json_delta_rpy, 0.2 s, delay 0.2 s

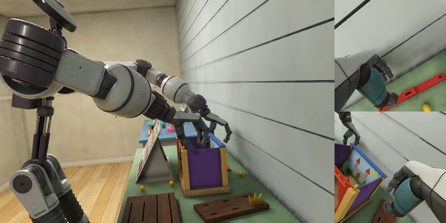R 612 -217 1005, 28 12 -95, 87 39 30, 27, tips 22 34 153, 30 81 155, 6 81 154. L 824 277 892, 0 0 -100, -100 0 0, 44, tips 22 -26 154, 30 -90 155, 6 -90 155. Base. Camera 474 -1224 1252, 4 99 -11, 100 -5 -9

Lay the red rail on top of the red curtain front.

{"left": {"position": {"x": -0.3, "y": -1.3, "z": -23.1}}}
